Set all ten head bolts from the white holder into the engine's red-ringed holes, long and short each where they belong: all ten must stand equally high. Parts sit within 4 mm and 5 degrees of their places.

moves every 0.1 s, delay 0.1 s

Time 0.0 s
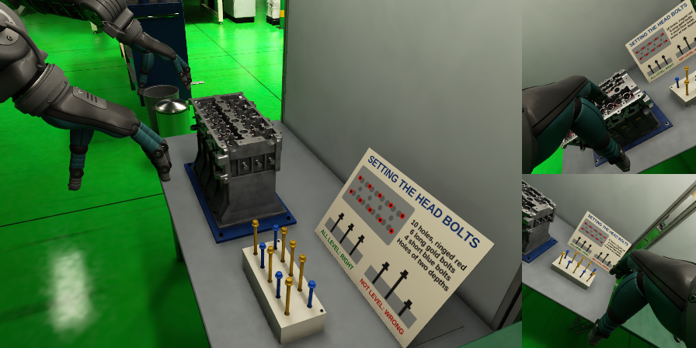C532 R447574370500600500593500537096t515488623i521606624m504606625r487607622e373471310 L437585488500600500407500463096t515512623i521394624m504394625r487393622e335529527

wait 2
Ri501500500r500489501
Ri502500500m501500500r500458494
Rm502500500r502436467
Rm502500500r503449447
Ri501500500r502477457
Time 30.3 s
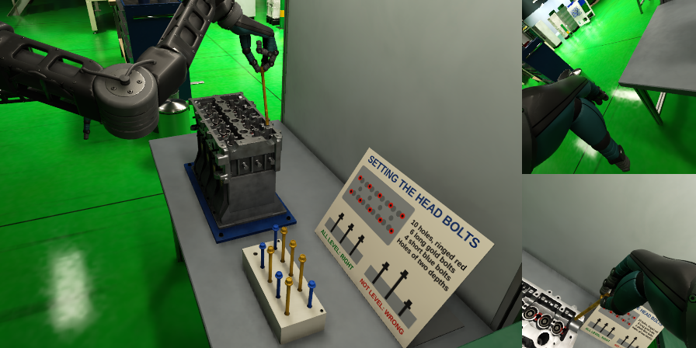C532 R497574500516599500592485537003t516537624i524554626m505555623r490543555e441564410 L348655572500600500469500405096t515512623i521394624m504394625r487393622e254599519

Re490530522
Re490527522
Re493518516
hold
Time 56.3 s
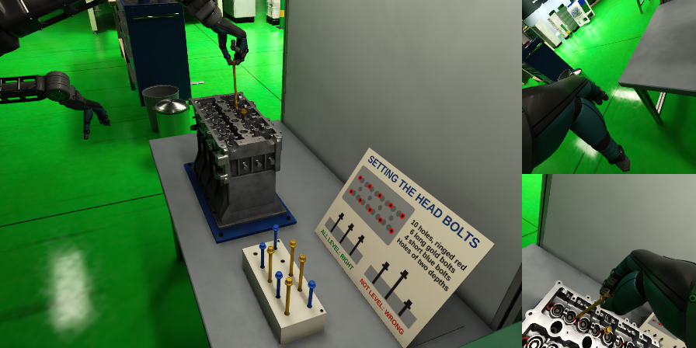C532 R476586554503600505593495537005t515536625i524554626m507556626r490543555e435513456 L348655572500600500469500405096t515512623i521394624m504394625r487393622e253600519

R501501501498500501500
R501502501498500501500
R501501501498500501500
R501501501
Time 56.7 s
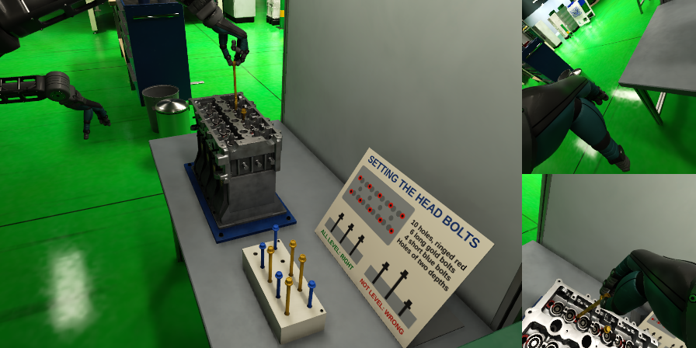C532 R476587554502600502593498537005t515536625i524554626m507556626r490543555e435513457 L348655572500600500469500405096t515512623i521394624m504394625r487393622e253600519

hold
R500501500
hold
hold
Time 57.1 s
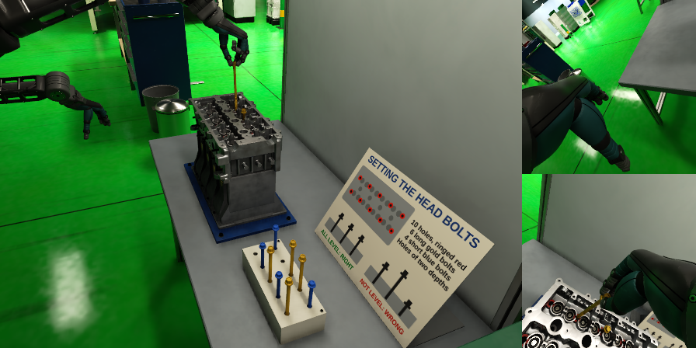C532 R476587555501600502593498537005t515536625i524554626m507556626r490543555e435514458 L348655572500600500469500405096t515512623i521394624m504394625r487393622e253600519

hold
R500501500
R500502499
R500504499
R500505500
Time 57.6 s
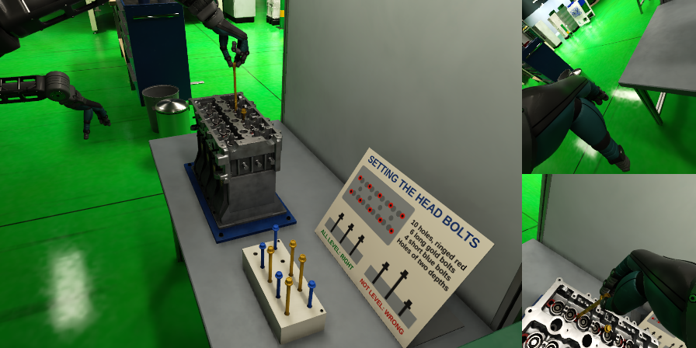C532 R476588554501600502593498537005t515536625i524554626m507556626r490543555e435514458 L348655572500600500469500405096t515512623i521394624m504394625r487393622e253600519

R500507501
R500507501
R501508500
R501508500
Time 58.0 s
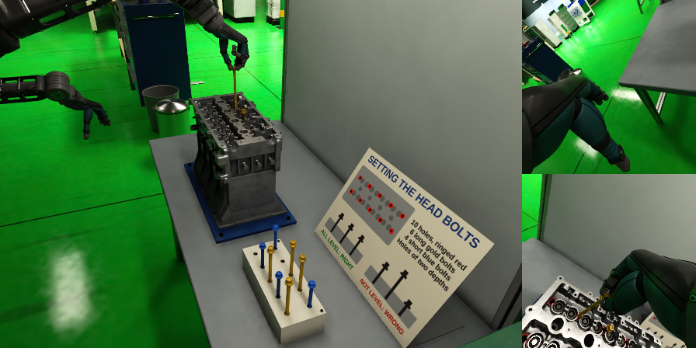C532 R476590555501600502593498537005t515536625i524554626m507556626r490543555e435515459 L348655572500600500469500405096t515512623i521394624m504394625r487393622e253600519

R500509500499500500500
R500508501
R500505501
hold
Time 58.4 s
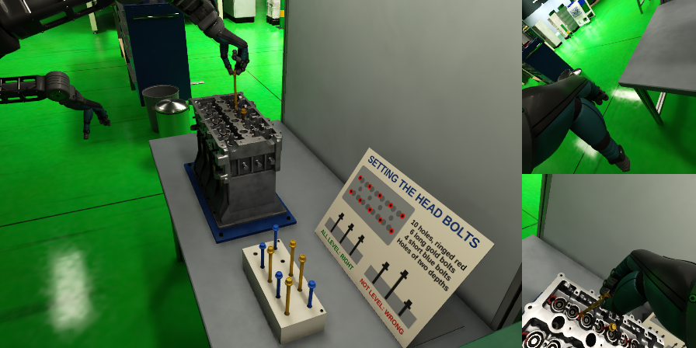C532 R476594555501600501593499537005t515536625i524554626m507556626r490543555e435516460 L348655572500600500469500405096t515512623i521394624m504394625r487393622e253600519

hold
R500505500
R500510499
R499516499
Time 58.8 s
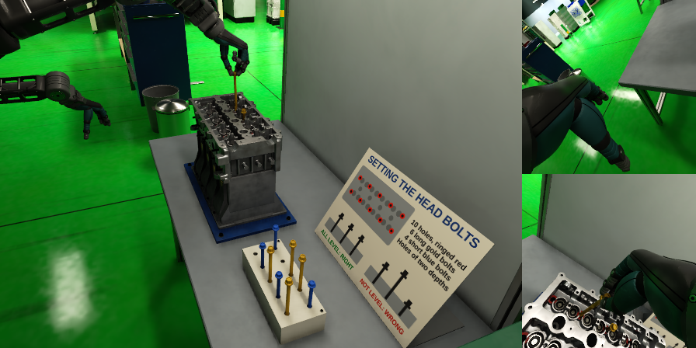C532 R476596555501600501593499537005t515536625i524554626m507556626r490543555e435517460 L348655572500600500469500405096t515512623i521394624m504394625r487393622e253600519

R499518500
R500519500
R500518500
R500516500
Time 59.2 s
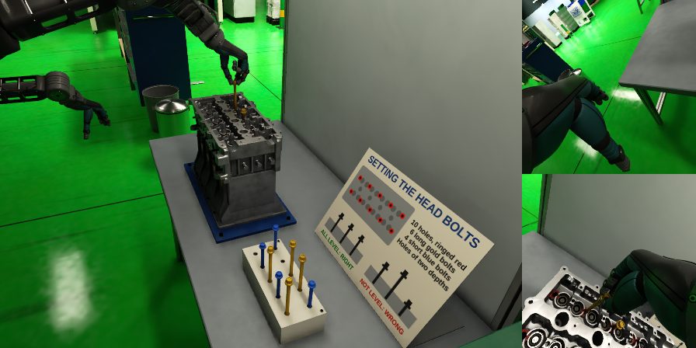C532 R476602554501600501593499537005t515536625i524554626m507556626r490543555e435519462 L348655572500600500469500405096t515512623i521394624m504394625r487393622e253600519

R500515501
R501513500e498503506
R501511499e497500507
R500508499e497498505
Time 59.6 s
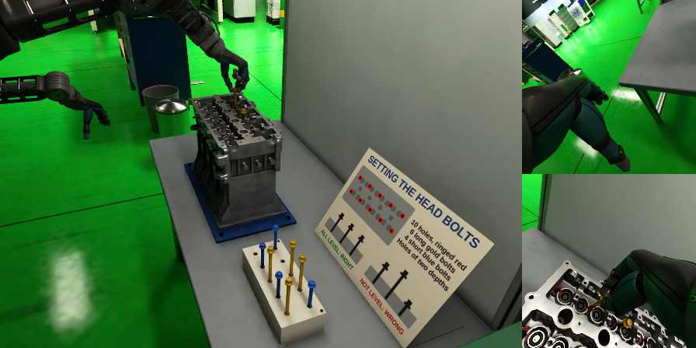C532 R476609554501600501593499537005t515536625i524554626m507556626r490543555e434522464 L348655572500600500469500405096t515512623i521394624m504394625r487393622e253600519

R499506500e497498504
R499505500e497498504
R500504501e497499504
hold
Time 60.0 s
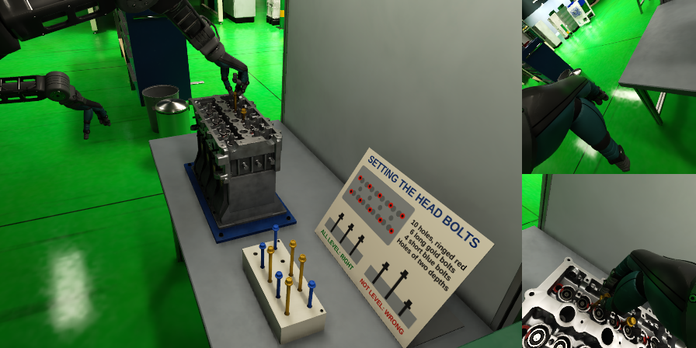C532 R476611554501600501593499537005t515536625i524554626m507556626r490543555e433521466 L348655572500600500469500405096t515512623i521394624m504394625r487393622e254599519

hold
hold
R500503500
R500506500e496498505
R500510500e493497510
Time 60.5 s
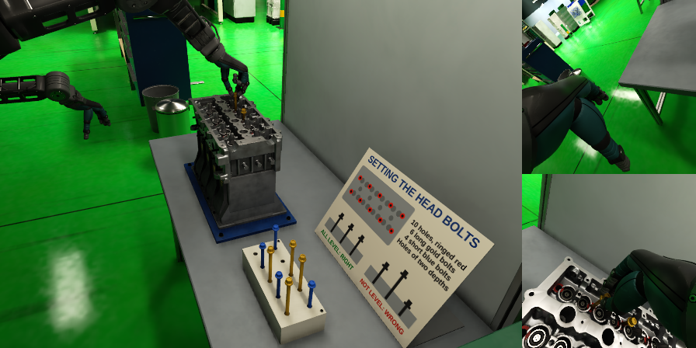C532 R476612555501600501593499537005t515536625i524554626m507556626r490543555e432521467 L348655572500600500469500405096t515512623i521394624m504394625r487393622e254599519

R501510500e491496512
R501511500e492498511
R500508500e493498509
Re495498506
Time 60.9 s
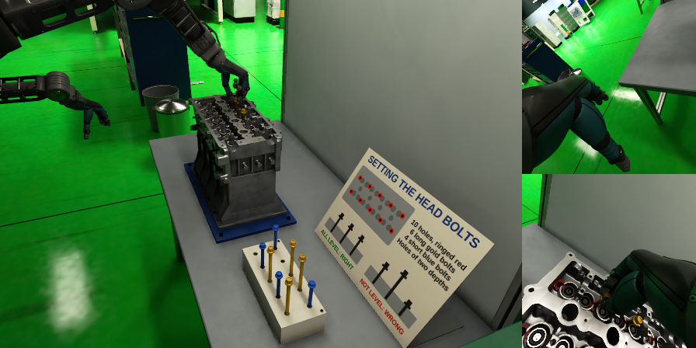C532 R476617554501600501593499537005t515536625i524554626m507556626r490543555e429520471 L348655572500600500469500405096t515512623i521394624m504394625r487393622e254599519

hold
hold
Rt503514496i499494498
Rt502511497i499496499m499491495
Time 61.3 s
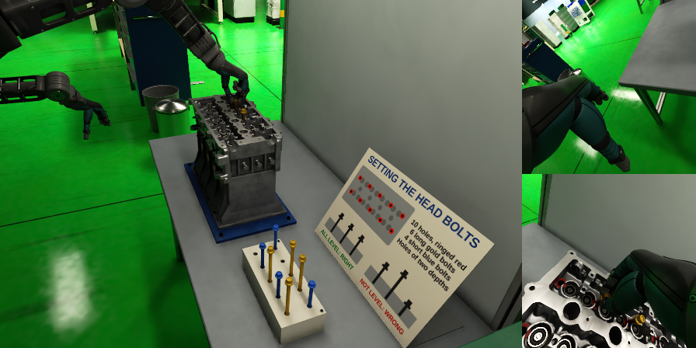C532 R476618554501600501593499537005t515536625i524554626m507556626r490543555e428519473 L348655572500600500469500405096t515512623i521394624m504394625r487393622e253600519

Rt501504499i500499499m500497498
Rt500499500i499501500m500501500
Rt500497500i500503500m500503500
Rt500494500i499505500m500505500
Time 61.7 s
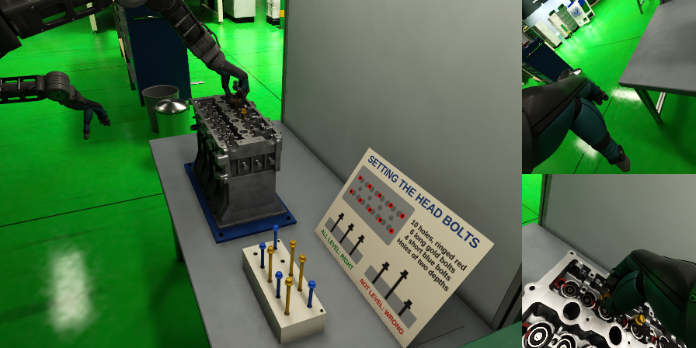C532 R476618555501600501593499537005t515536625i525555626m506557626r490543555e428519473 L348655572500600500469500405096t515512623i521394624m504394625r487393622e253600519

Rt500490499i501514500m500510499r500498504
Rt500494499i500510499m500507499r500497506
Rt500497500r500498508
Ri499500499
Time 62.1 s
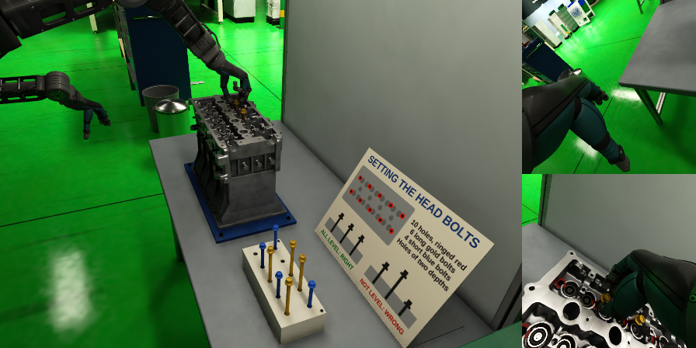C532 R476618555501600501593499537021t515528624i524564626m506564625r490542557e428519472 L348655572500600500469500405096t515512623i521394624m504394625r487393622e253600519

Rt500501500r500500504
Rt500501500i500499500r500500503
hold
hold
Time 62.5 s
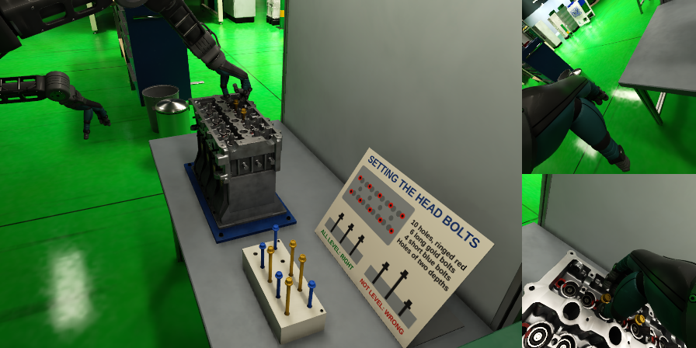C532 R476618554501600501593499537024t515527624i524566625m506566625r490541565e428519472 L348655572500600500469500405096t515512623i521394624m504394625r487393622e253600519

R500496500
R500490500e504497493
R501480499e508495487
R503474495
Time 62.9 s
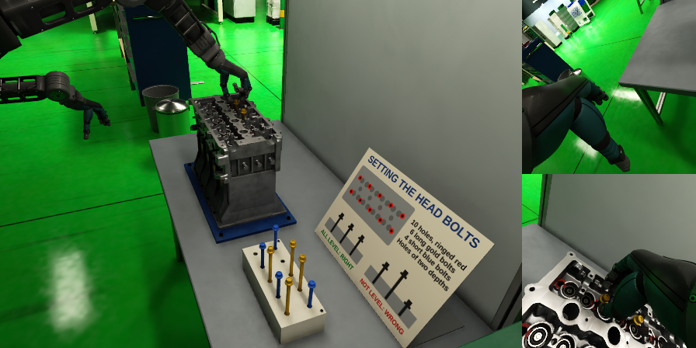C532 R476616555501600501593499537024t515528624i524566625m506566625r490541566e429519472 L348655572500600500469500405096t515512623i521394624m504394625r487393622e253599519

R506477481
R510486466
R514494454
R515497450
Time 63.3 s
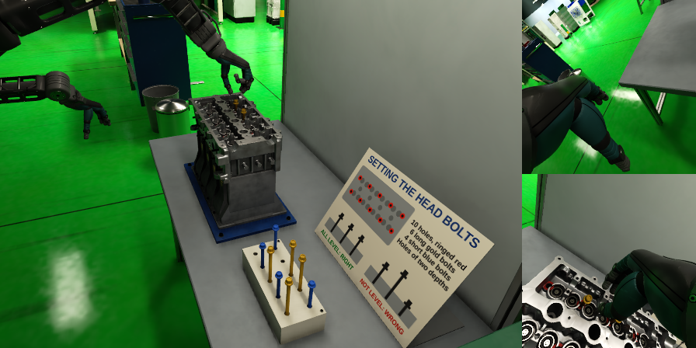C532 R478607547501600501593498537024t515528624i524566625m506566625r490541566e433513462 L348655572500600500469500405096t515512623i521394624m504394625r487393622e253599519

R515498449
R515499449
R516500448499500501500e510501450
R516500447e508504448
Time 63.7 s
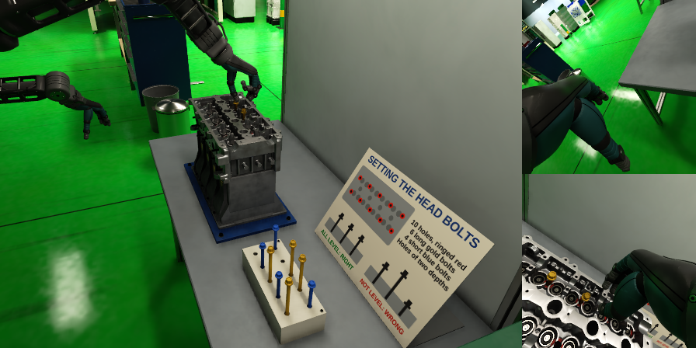C532 R484606530501600501593498537024t515528624i524566625m506566625r490541566e439511442 L348655572500600500469500405096t515512623i521394624m504394625r487393622e253599519

R516500446e505506447
R515501447e501504451
R514502449e496497460
R514502450e492487471
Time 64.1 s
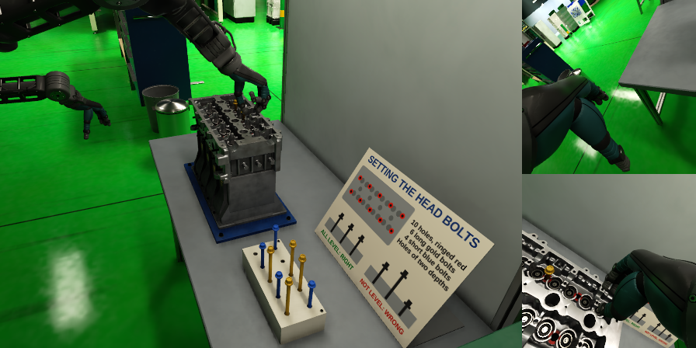C532 R491606505501600501593499537024t515528624i524566625m506566625r490541566e441513421 L348655572500600500469500405096t515512623i521394624m504394625r487393622e253600519

R515505450e490482480
R516508449e490482485
R515512449e491486488
R515514450
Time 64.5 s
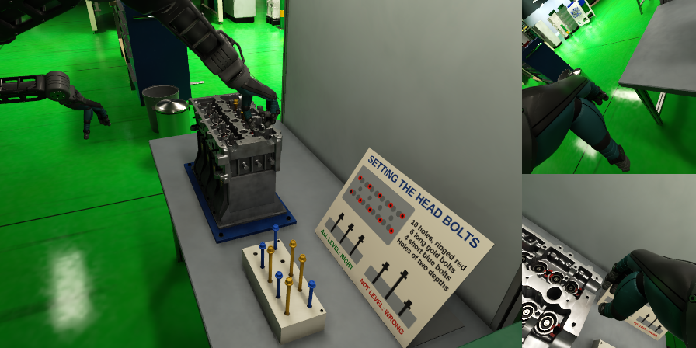C532 R496608488501600501593499537024t515528624i524566625m506566625r490541566e438507411 L348654572500600500469500405096t515512623i521394624m504394625r487393622e253599519

R515517452
R514518453
R514520453
R514521454
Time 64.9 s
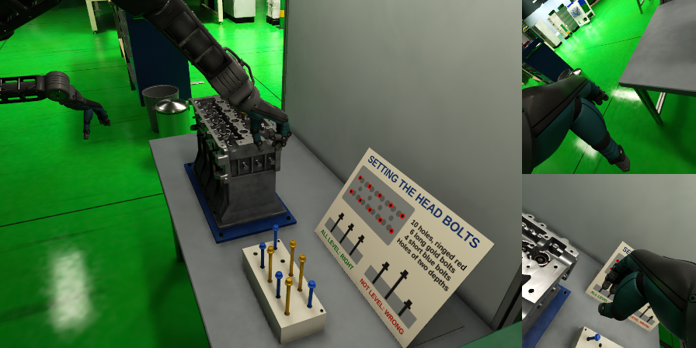C532 R503615465501600500593499537024t515528624i524566625m506566625r490541566e436505406 L348655572500600500469500405096t515512623i521394624m504394625r487393622e253600519

R514522454
R513522453
R513521452
R514522453
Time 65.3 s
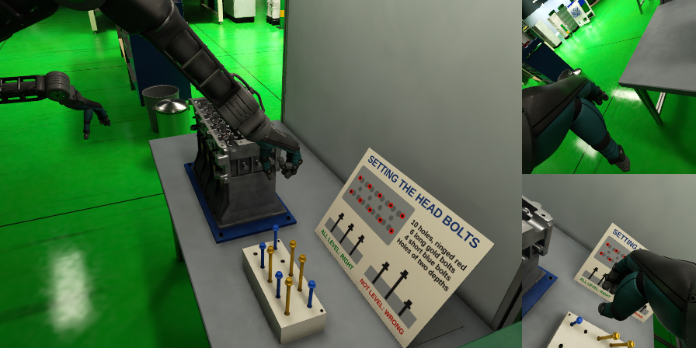C532 R509624446500600500593499537024t515528624i524566625m506566625r490541566e436510401 L348655572500600500469500405096t515512623i521394624m504394625r487393622e253600519

R514523455
R513527458
R509534468
R505541479
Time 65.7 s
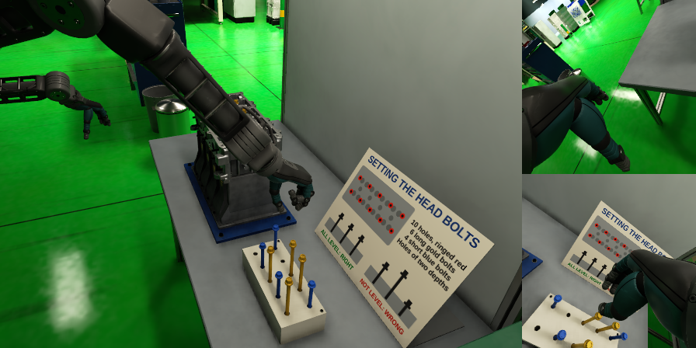C532 R514633427500600500593500537024t515528624i524566625m506566625r490541566e437518395 L348655572500600500469500405096t515512623i521394624m504394625r487393622e253600519

R502539492
R501532499499500500500
R501521501
R501513500
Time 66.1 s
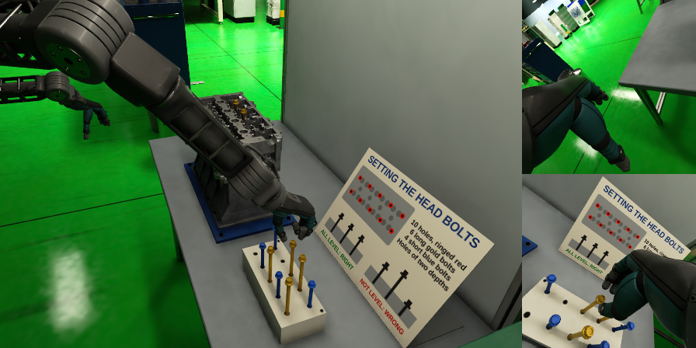C532 R515649422500600500593500537024t515528624i524566625m506566625r490541566e438533392 L348655572500600500469500405096t515512623i521394624m504394625r487393622e253600519

R501506499
hold
hold
hold
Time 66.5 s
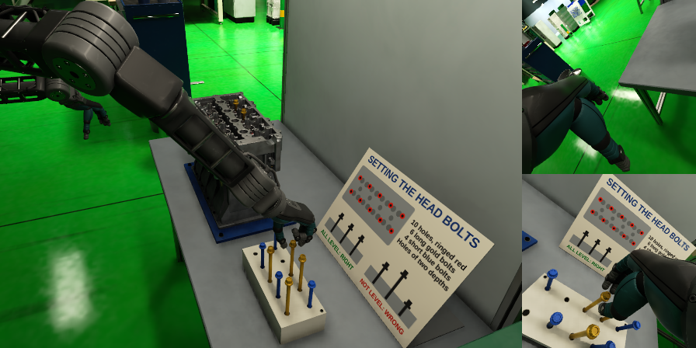C532 R516652422500600500593500537024t515528624i524566625m506566625r490541566e439536392 L348655572500600500469500405096t515512623i521394624m504394625r487393622e253600519

R501500500t500505500i500496500m500496500
R502501500
Rt500505500i500496500m500496500
Rt500505500i500496500m500495500
Rt500504500i500496500
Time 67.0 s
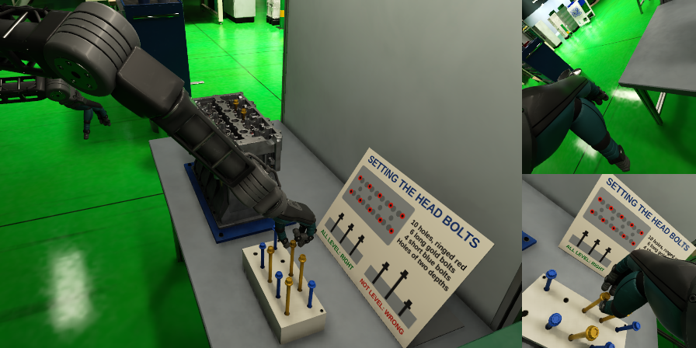C532 R516652422500600500593500537015t515532624i524562625m506563625r490541566e439536392 L348655572500600500469500405096t515512623i521394624m504394625r487393622e253600519

Rt500504500i500496500m500495500
Rt500505500i500495500m500495500
Rt500500499i499500500m500495500
Rt500504498i499499499m500499499
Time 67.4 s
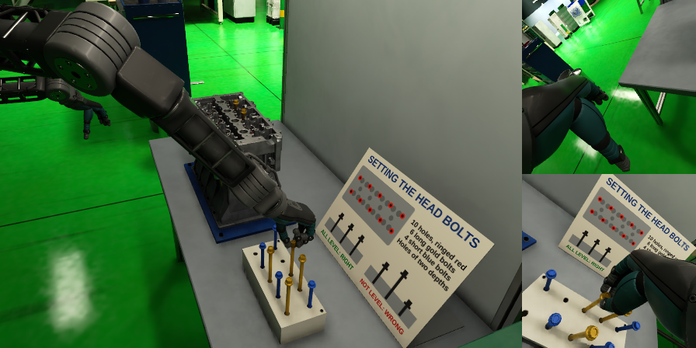C532 R516652422500600500593500537008t515535625i524558626m506558625r490541566e439536392 L348655572500600500469500405096t515512623i521394624m504394625r487393622e253600519

Rt501510497i499497499m500498498r500500498
Rr500500497
Rt501510497i499496499m499496498
Rt500510497i499494498m499494497r500500497
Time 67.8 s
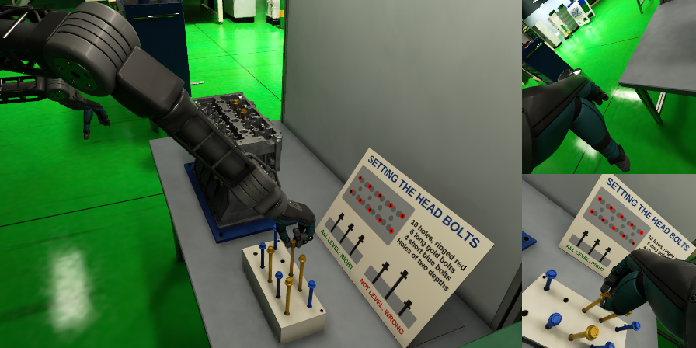C532 R516652422500600500593500537006t515537624i524558626m507558625r490541564e439536392 L348655572500600500469500405096t515512623i521394624m504394625r487393622e253600519

Rm499493497r500500497
Rt501510497
Ri499494498r500500497
hold
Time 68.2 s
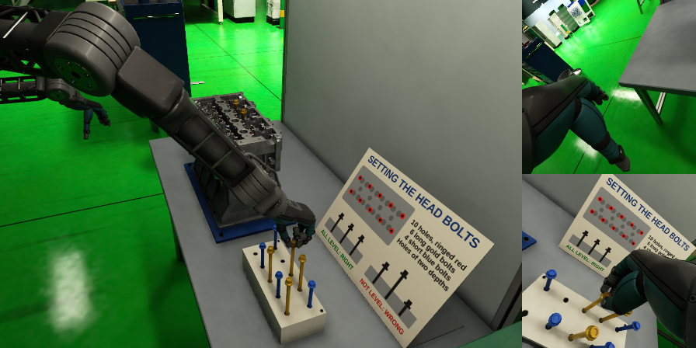C532 R516652422500600500593500537005t515537624i524558625m506558625r490541561e439536392 L348655572500600500469500405096t515512623i521394624m504394625r487393622e253600519

Rt501511496r500501497e498502495
hold
Rm500493497r500501498e498503495
Rr500501498e498503495
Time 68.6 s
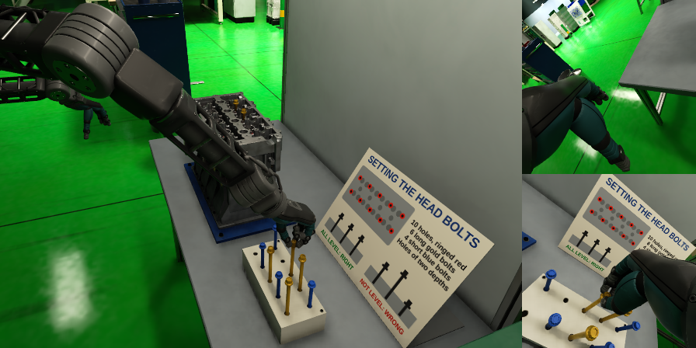C532 R516652422500600500593500537005t515538624i524557625m506557625r490541558e438537391 L348654572500600500469500405096t515512623i521394624m504394625r487393622e254599519

R500499500t502512496i498494498e498504494
R500495500r500501499
R500490500i498493498m500493496
R501483499
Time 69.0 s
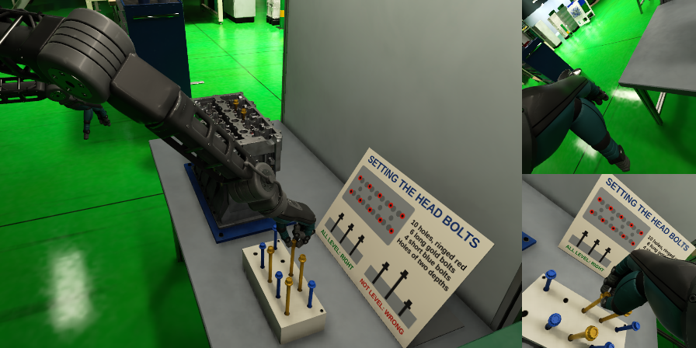C532 R516652422500600500593500537005t515538624i524558625m506557625r490543556e437538389 L348655572500600500469500405096t515512623i521394624m504394625r487393622e254599519

R501476500t501513496
R500467500i499493497m500492496
R499461501
R499457501
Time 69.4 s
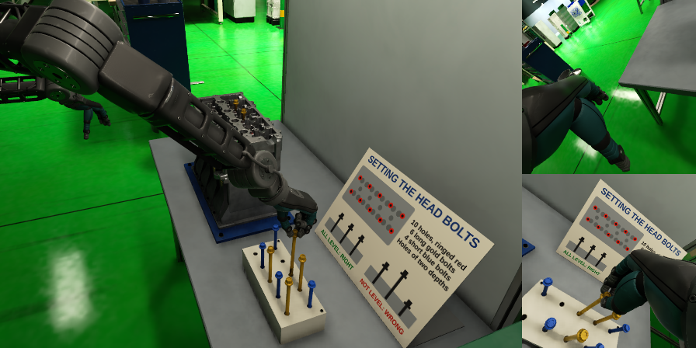C532 R517642422500600499593500537005t515538624i524557625m506557625r490543556e435533385 L348655572500600500469500405096t515512623i521394624m504394625r487393622e254599519

R499457502
R498456503
R497456506
R495457511
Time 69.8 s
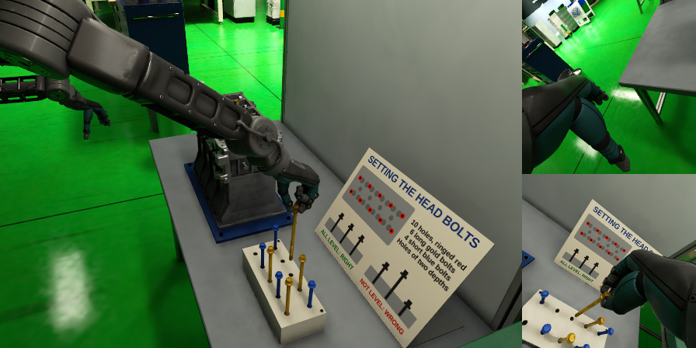C532 R516625422500600499593500537005t515538624i524557625m506557625r490543556e429525377 L348655572500600500469500405096t515512623i521394624m504394625r487393622e254599519

R492460516
R490464522
R488467526
R487468529e495493497
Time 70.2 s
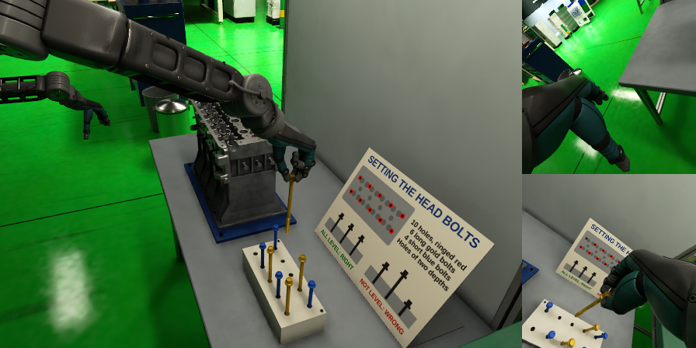C532 R514610427500600499593500537005t515538624i524557625m506557625r490543556e424519374 L348655572500600500469500405096t515512623i521394624m504394625r487393622e254599519

R486468529
R487469530
R488471531
R488470531501500500500
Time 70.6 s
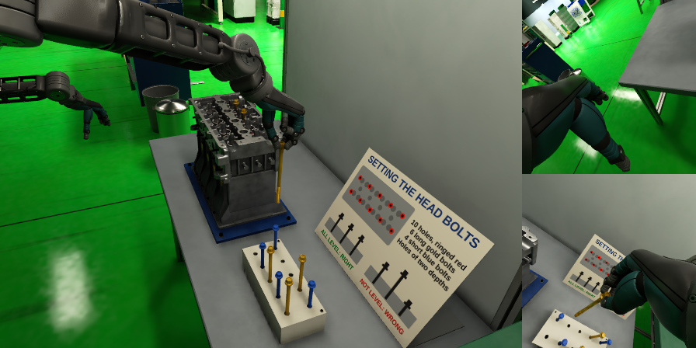C532 R508595440500600500593500537005t515538624i524557625m506557625r490543556e422516373 L348655572500600500469500405096t515512623i521394624m504394625r487393622e254599519

R487469531
R486470531
R484473533
R482476534
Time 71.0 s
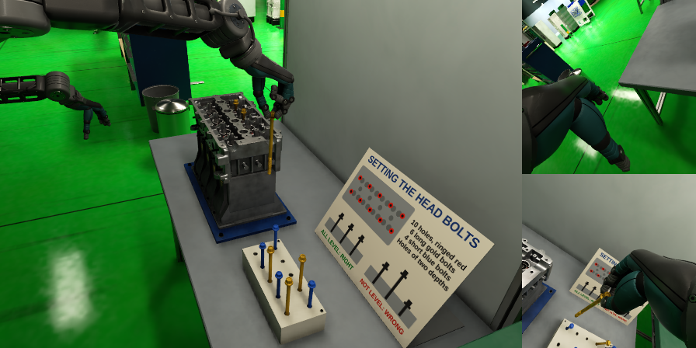C532 R503585451501600500593499537005t515538624i524557625m506557625r490543556e423515375 L348655572500600500469500405096t515512623i521394624m504394625r487393622e254599519

R481480535500500499500
R481484537
R481487539
R481492540
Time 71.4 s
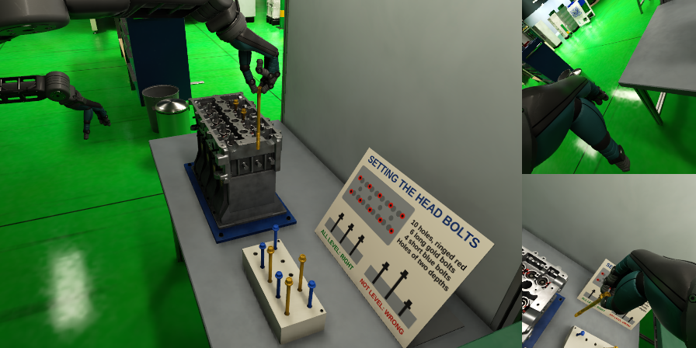C532 R495575467502600500593498537005t515538624i524557625m506557625r490543556e426515379 L348655572500600500469500405096t515512623i521394624m504394625r487393622e254599519

R481496541
R481500541
R481501540501500499500
R481501540
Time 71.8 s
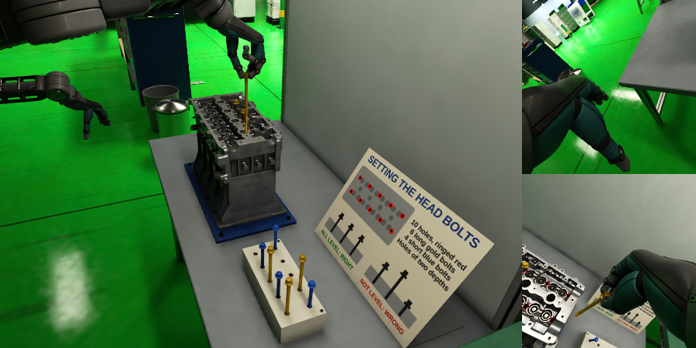C532 R487573484502600500593498537005t515538624i524557625m506557625r490543556e434520387 L348655572500600500469500405096t515512623i521394624m504394625r487393622e254599519

R480500540
R481499540
R482499540
R482499540t502512496m499491495
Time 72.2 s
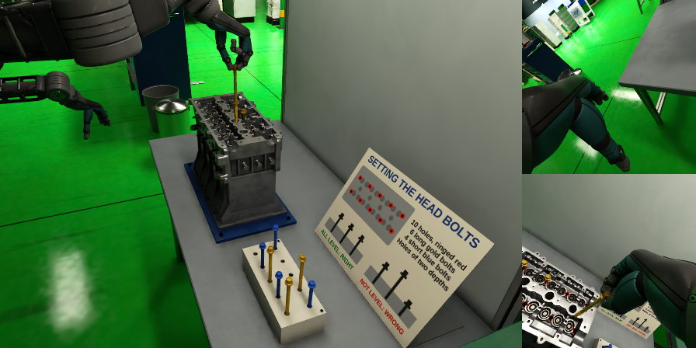C532 R479573500502600501593497537005t515538624i524557625m506557625r490543556e441530399 L348655572500600500469500405096t515512623i521394624m504394625r487393622e254599519

R481499541
R480499542
R480499542e502529549
R480500541e499521548
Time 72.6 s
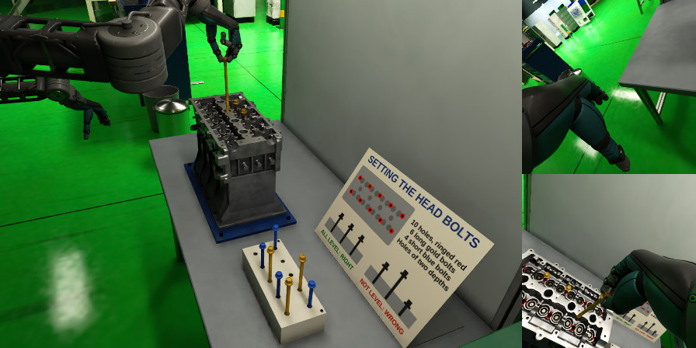C532 R472572514502600501593498537005t515538624i524557625m505557625r490543556e445546417 L348655572500600500469500405096t515512623i521394624m504394625r487393622e254599519

R481500541e497515545
R481500541
R482500541
R483503538
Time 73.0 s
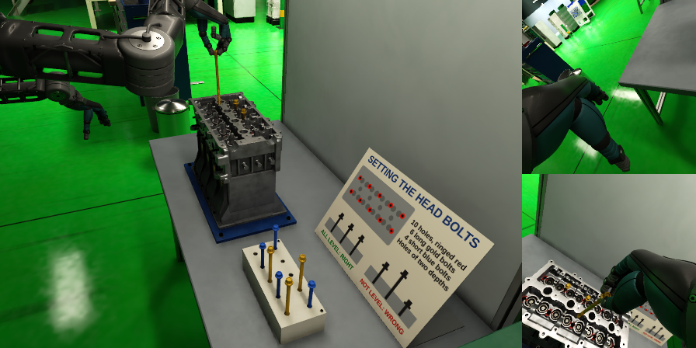C532 R463572533502600501593498537005t515538624i524557625m505557625r490543556e444553437 L348655572500600500469500405096t515512623i521394624m504394625r487393622e254600519

R486508531
R491515520
R495520510
R498517503
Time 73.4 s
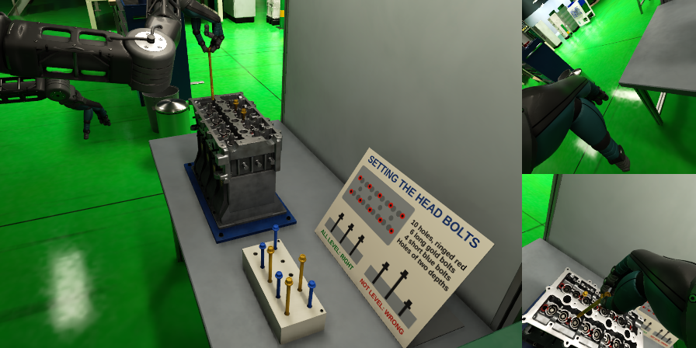C532 R458574545502600501593498537005t515538624i524557625m505557625r490543556e440557450 L348654572500600500469500405096t515512623i521394624m504394625r487393622e253600519

R498511501
R499505500
R500502500
hold
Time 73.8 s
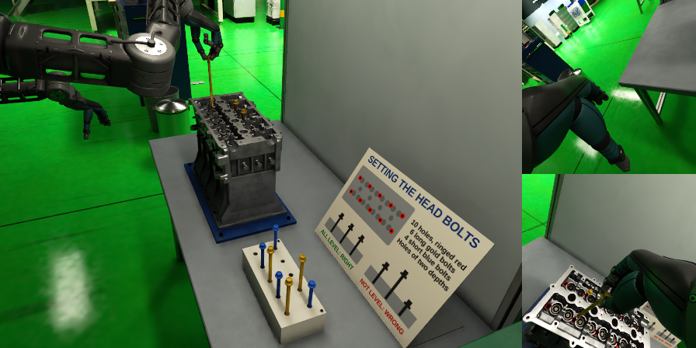C532 R457581547502600501593497537005t515538624i524557625m505557625r490543556e440559450 L348655572500600500469500405096t515512623i521394624m504394625r487393622e253600519

hold
R500502500
R500504500
R500507499
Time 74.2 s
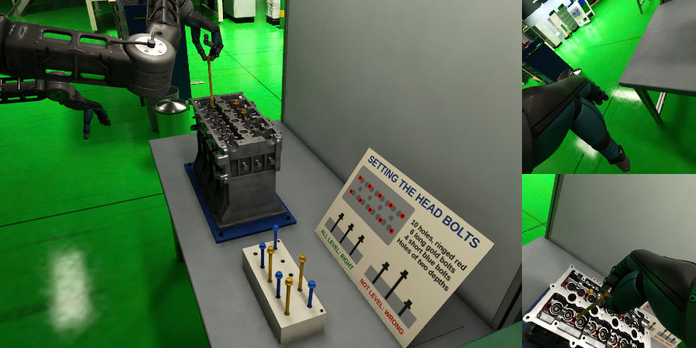C532 R457581547502600501593497537005t515538624i524557625m505557625r490543556e440559449 L348655572500600500469500405096t515512623i521394624m504394625r487393622e253600519

R500508499
R500510499501500501500
R500510499
R500508499
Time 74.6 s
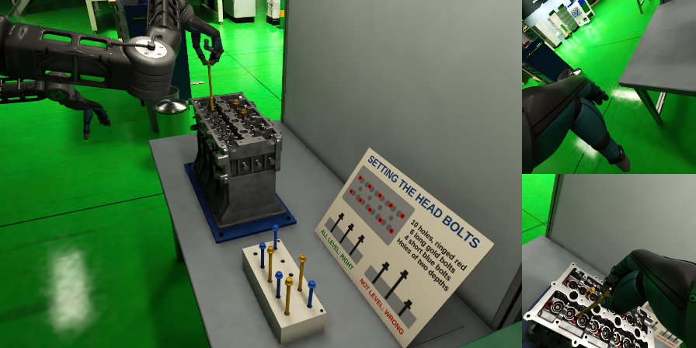C532 R457584547502600502593498537005t515538624i524557625m505557625r490543556e440560448 L348655572500600500469500405096t515512623i521394624m504394625r487393622e253600519

R499505500
hold
hold
hold
